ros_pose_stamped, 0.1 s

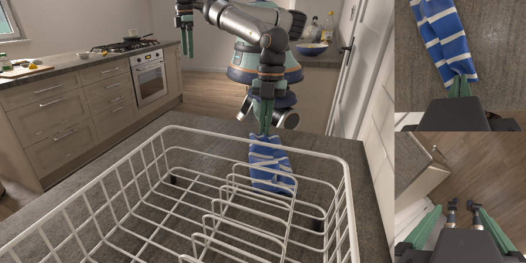R 404 74 1093, 0 0 -100, 0 -100 0, 80. L 322 526 940, 11 13 -99, 74 -68 -1, 2. Camera 650 995 1236, -24 -85 -47, -95 30 -5
right_pose: {position: {x: 0.4042, y: 0.0738, z: 1.0927}, orientation: {x: -1.000, y: 0.000, z: 0.000, w: 0.000}}
right_gripper: {position: 0.0800}
left_pose: {position: {x: 0.3217, y: 0.5262, z: 0.9395}, orientation: {x: -0.913, y: -0.400, z: -0.076, w: 0.040}}
left_gripper: {position: 0.0019}

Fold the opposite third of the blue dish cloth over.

right_pose: {position: {x: 0.4042, y: 0.0739, z: 1.0927}, orientation: {x: -1.000, y: 0.000, z: 0.000, w: 0.000}}
left_pose: {position: {x: 0.3110, y: 0.5199, z: 0.9415}, orientation: {x: -0.886, y: -0.455, z: -0.074, w: 0.044}}
left_gripper: {position: 0.0044}
